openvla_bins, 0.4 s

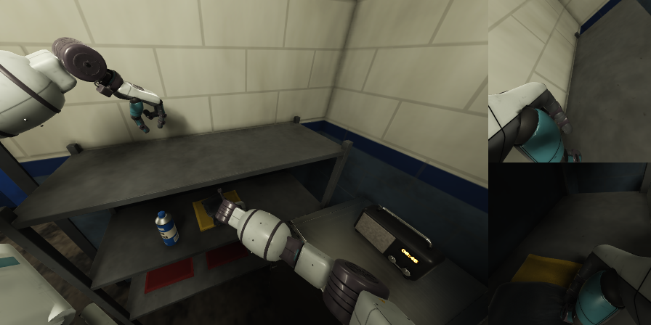R -83 270 907, -49 40 77, 84 -2 55, 0, tips 22 43 153, 25 65 154, 9 56 79. L -347 -139 617, -16 69 70, -65 46 -60, 16, tips 22 -33 153, 23 -84 155, 9 -54 93. Head 25 33. Camera 1563, 0 -84 -54

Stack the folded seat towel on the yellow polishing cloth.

131 122 127 100 103 168 0 128 129 127 128 128 128 128 128 128 128 128 128 128 128 128 34 128 128 128 128 128 128 128 128 128 128 128
